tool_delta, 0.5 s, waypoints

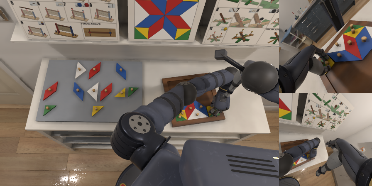R 338 592 312, 0 100 0, 65 0 76, 96, tips 15 -12 123, 21 106 124, 4 106 125, -13 107 122, -28 104 102. L 419 1020 378, 0 100 0, 19 0 98, 22, tips 15 -28 124, 24 -64 125, 7 -65 125, -10 -40 65, -21 -39 58. Base. Camera 1057, 2 91 41, 100 -3 0

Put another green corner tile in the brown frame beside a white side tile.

R500500500 L502500480499500499501t500500500i500500500m500500500r500500500l500500501 B500500500
